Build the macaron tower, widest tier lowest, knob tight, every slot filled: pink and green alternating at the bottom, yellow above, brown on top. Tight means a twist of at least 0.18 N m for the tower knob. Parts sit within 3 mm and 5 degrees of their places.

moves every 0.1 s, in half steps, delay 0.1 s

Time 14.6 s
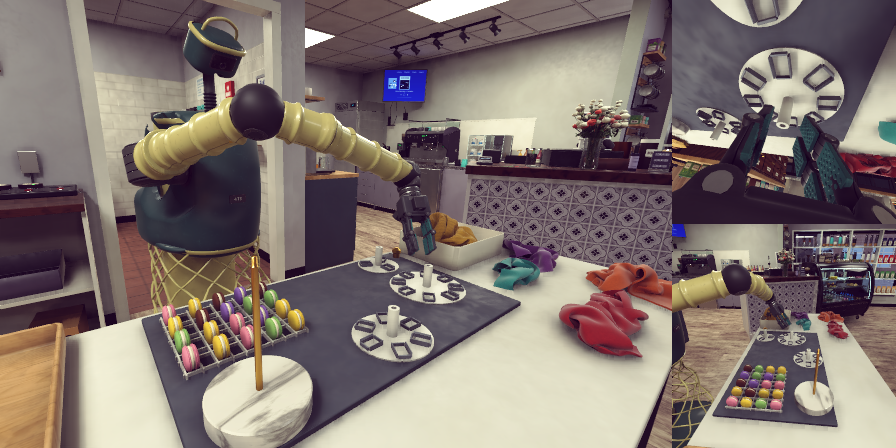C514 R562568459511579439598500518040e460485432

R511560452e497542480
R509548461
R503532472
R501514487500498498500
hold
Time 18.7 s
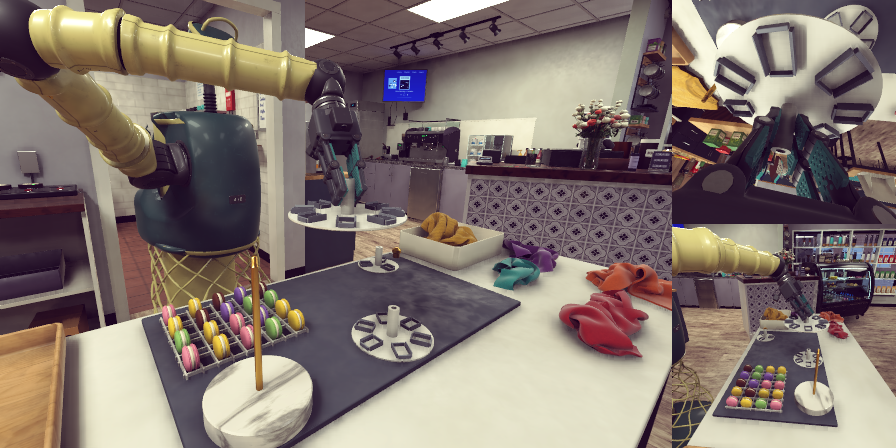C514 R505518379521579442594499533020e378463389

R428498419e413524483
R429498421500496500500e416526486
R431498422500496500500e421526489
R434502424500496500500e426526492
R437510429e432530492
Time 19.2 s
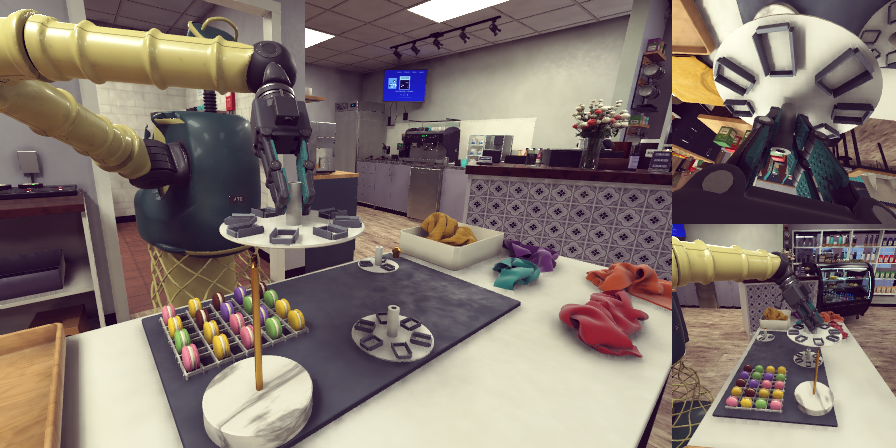C514 R485518357523579443593500537020e354470384

R452520448498498500500
R470526470498498500500
R487516489
hold
hold
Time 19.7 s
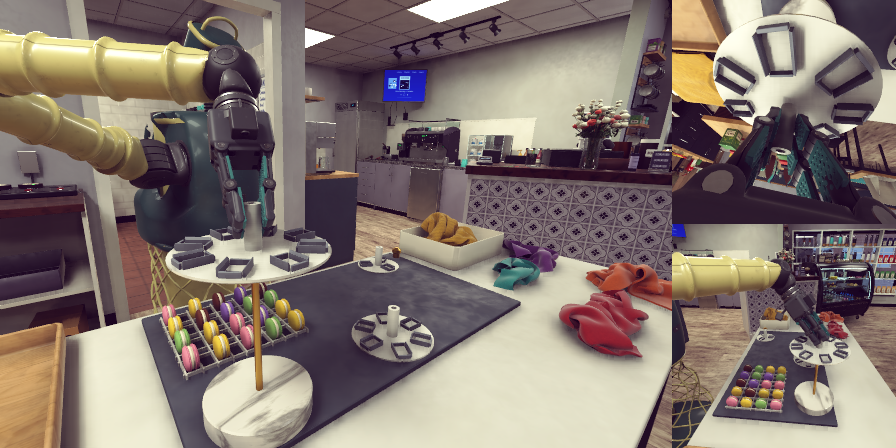C514 R476522346524578443592500539020e342476383

hold
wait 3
R503498503
hold
R500502502
R500504500
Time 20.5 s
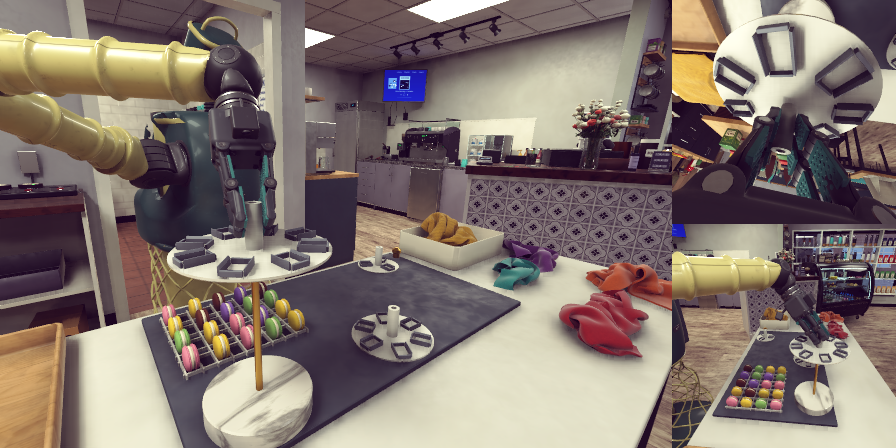C514 R476522346524578443592500538020e342476383

R500506500
R500508502
R500508502
R500506502
R499504502
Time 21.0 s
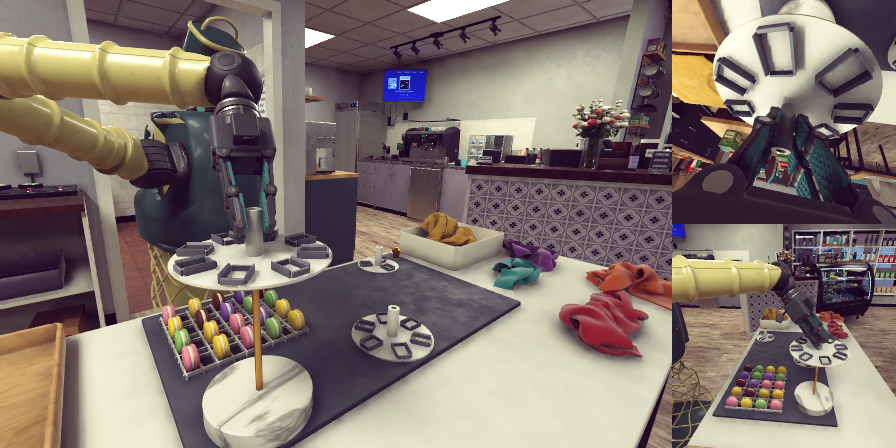C514 R476524346524578443592500538020e342477383

R498502500
hold
R500498502
hold
R500510502
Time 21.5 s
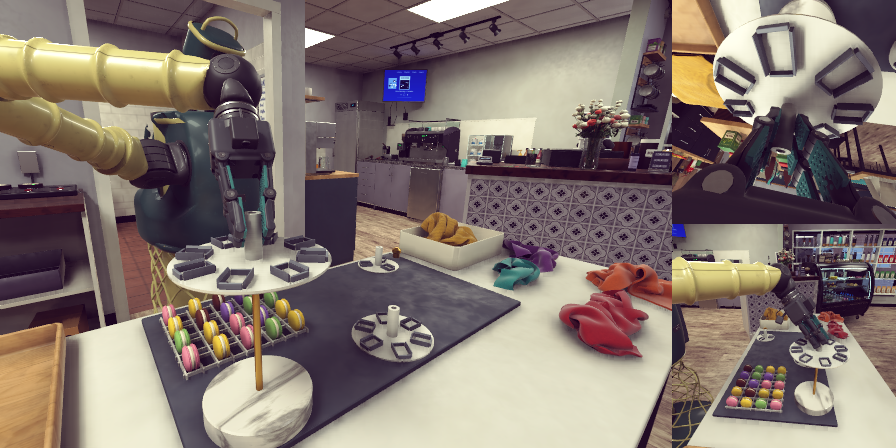C514 R476525346524578443592500538020e342477383

R498532500
R498554499
R500568500
R500574502e504530491
R500578502e506532490
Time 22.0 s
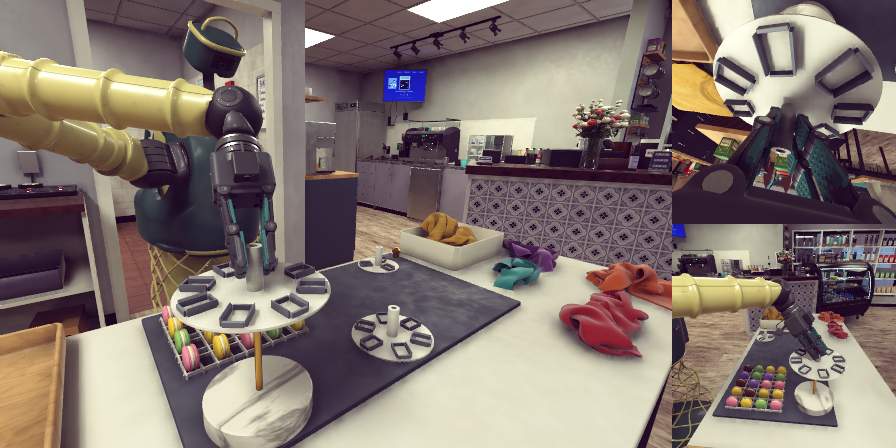C514 R476538346524578443592500538020e342481382

R500578502502498500500e504532491
R499576502e502532491
R500576500500500500500
R502578500
R500572500
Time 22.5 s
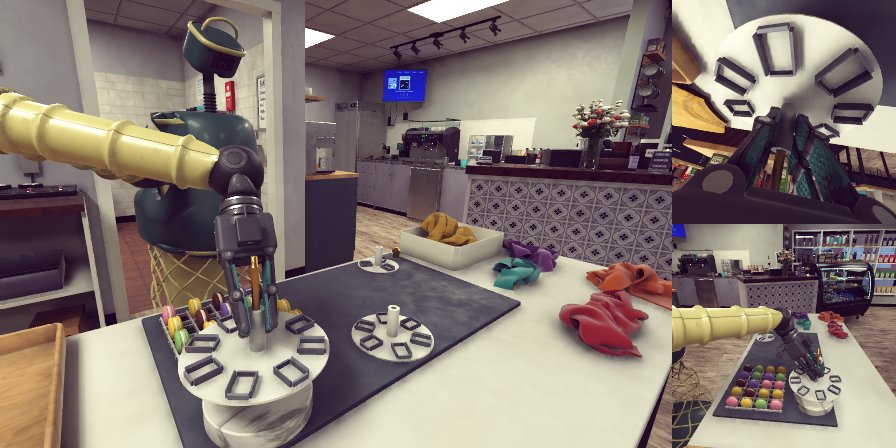C514 R476560346524579443592500539020e344489379

R499564502
R499546502
R500526502
R500508502
hold
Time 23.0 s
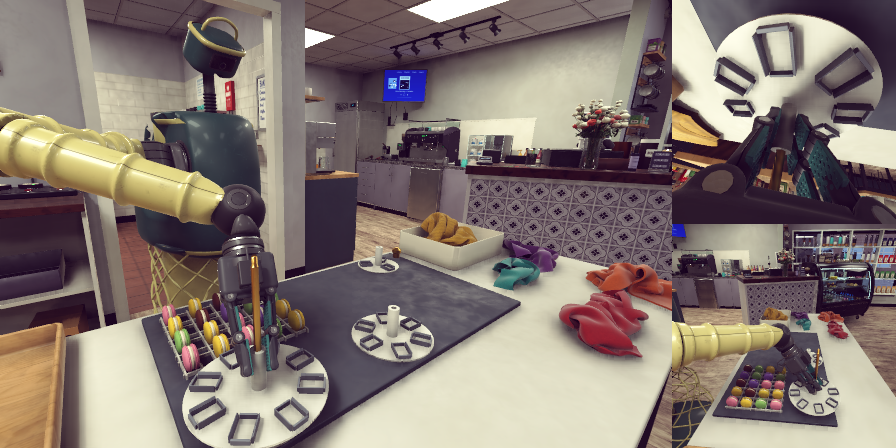C514 R476573346524579443592500539020e347494378

hold
R500498500500500500515
R500498500500500500513
R500498502
hold
R498490509e494504500
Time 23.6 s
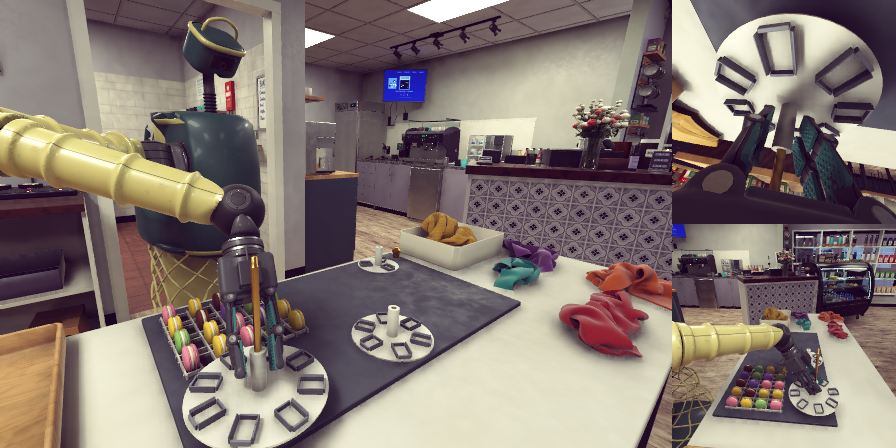C514 R476573346524579443592500539035e347494378

R491472523
R483460539502498501500
R479458555509496504500
R478474559516494508500
R483496554526490512500
